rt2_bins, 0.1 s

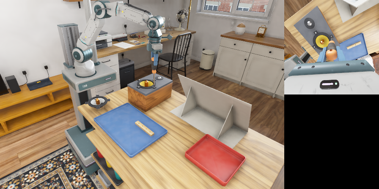R 592 247 320, 0 0 -100, 93 -38 0, 31. Base. Camera 1314 -453 718, -65 54 -53, 64 77 0

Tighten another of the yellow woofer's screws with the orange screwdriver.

0 127 128 128 129 129 108 205 128 128 128
